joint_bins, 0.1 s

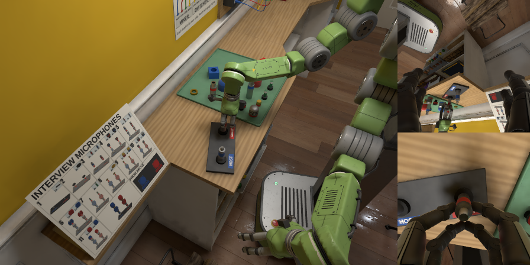R joints -29 1 39 54 142 114 -96, 468 22 76, 0 0 -100, -5 -100 0, 19, tips 18 -17 146, 18 18 146, -18 6 146, -18 -4 146. L joints 69 -7 58 50 134 162 -101, 304 503 181, 26 -43 -87, 85 52 0, 126, tips 18 74 147, 18 -74 147, -18 -74 147, -18 74 147. Torso joints 835. Base. Camera 435 830 946, 12 -64 -76, -98 -20 0

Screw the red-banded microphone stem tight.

128 129 126 129 128 127 143 8 128 128 128 128 128 128 128 128 128 128 128 128 128 128 128 128 128 128 128 255 128 128 128 128 128 128 128 128 128 128 128 128 128 128 128 128
